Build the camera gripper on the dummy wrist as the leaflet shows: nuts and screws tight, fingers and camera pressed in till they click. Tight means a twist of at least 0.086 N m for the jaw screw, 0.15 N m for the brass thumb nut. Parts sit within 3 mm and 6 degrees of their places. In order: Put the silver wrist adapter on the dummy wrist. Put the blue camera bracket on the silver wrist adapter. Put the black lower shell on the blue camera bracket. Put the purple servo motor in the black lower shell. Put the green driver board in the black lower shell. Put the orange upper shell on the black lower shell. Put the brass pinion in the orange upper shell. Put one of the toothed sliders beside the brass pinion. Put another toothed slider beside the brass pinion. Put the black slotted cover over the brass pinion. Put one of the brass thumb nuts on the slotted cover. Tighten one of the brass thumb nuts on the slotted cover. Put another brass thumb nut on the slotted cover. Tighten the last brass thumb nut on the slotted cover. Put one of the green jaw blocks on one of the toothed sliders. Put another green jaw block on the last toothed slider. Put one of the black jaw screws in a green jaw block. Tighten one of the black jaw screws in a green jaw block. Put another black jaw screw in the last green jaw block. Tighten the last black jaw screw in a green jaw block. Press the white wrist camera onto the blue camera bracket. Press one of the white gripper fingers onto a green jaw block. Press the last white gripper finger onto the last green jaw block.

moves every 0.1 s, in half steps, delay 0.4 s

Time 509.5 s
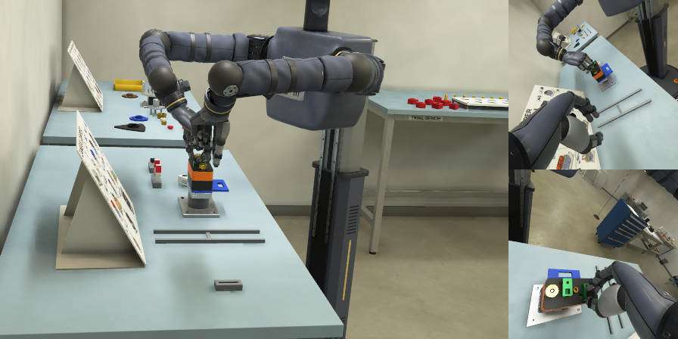C516 R469625713500600500589500455008t512537624i524558625m507561626r490541563l479539557e427562794 L485605635500600500530500405026t514474624i524433625m506433625r490460566l478461560e557553647

R500500500500556500500t510522491r500501497l500500498e513448494
R499498503500552500500l500501498e506482498
R498498501500552500500
R498498501500550500500t511522491r500501498l500501499
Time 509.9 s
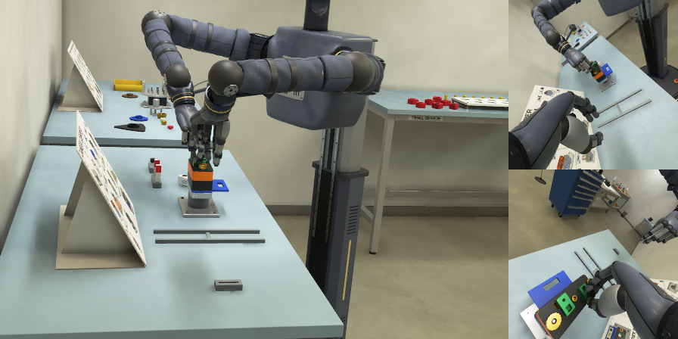C516 R469625713500600500550500413007t510537624i524556625m507561626r490540560l479540554e427548801 L485604635500600500530500405026t514474624i524433625m506433625r490460566l478461560e557553647

R497500499500546500500
R497500499500540500500t513522491r500501499l500501499
R497498499500530500500
R497498499500520500500
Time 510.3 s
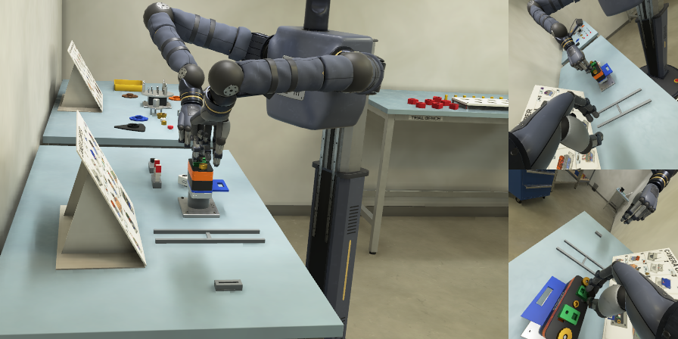C516 R470624713500600500514500401007t510537624i524557625m507561626r490541557l478541552e428542800 L485605635500600500530500405026t514474624i524433625m506433625r490460566l478461560e557553647

hold
Rt514523491i498492497m498484492r500501499
R498498501501502502500
hold
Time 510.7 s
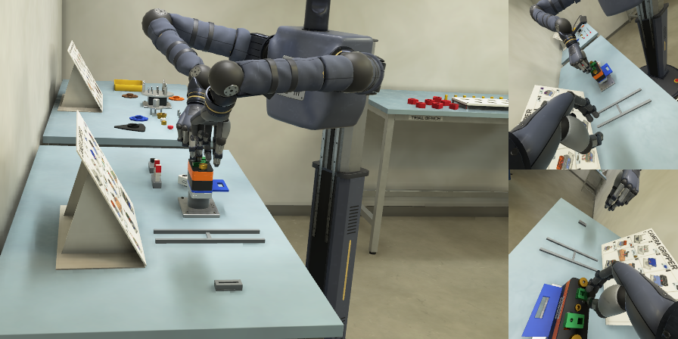C516 R470624713501600500489500401007t510537624i523556624m508561626r490542556l478542551e428547799 L485605635500600500530500405026t514474624i524433625m506433625r490460566l478461560e557553646

hold
Rt511517494i498494498m498487494
Rt504506498i499498499m499496498
Rt500499500i500501500m500501500
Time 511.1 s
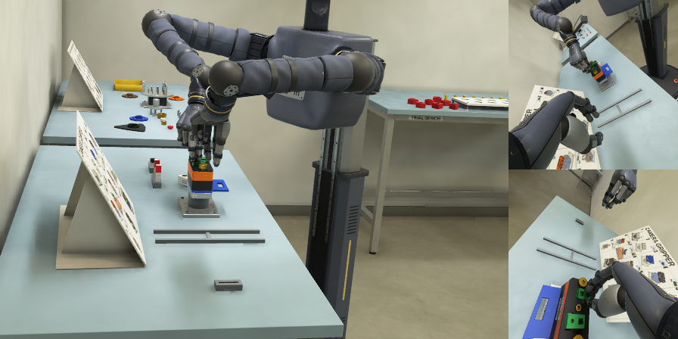C516 R470624713500600500486500401007t511537624i524556625m507561626r490543556l478542551e428547799 L485605635500600500530500405026t514474624i524433625m506433625r490460566l478461560e557553646

Rt497498500i500502500m501502500
Rt497497500i500503500m501503500
Rt498496500i500504500m501504500
Rt501494500i500507500m500504499r500498504l501498504
